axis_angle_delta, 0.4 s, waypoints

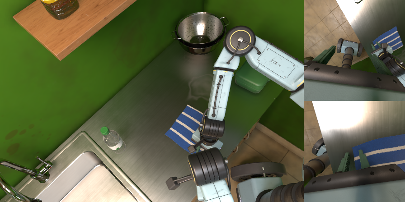R 399 -178 933, 17 13 -98, 75 -66 4, 28. L 422 -8 1187, 0 0 -100, 0 -100 0, 110. Camera 461 116 1910, 13 -50 -86, -99 1 -16

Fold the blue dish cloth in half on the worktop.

right position: 0.2 0.1 -1.2; rotation: -0.88 -0.12 0.45 0.1
left position: 0.0 0.0 0.0
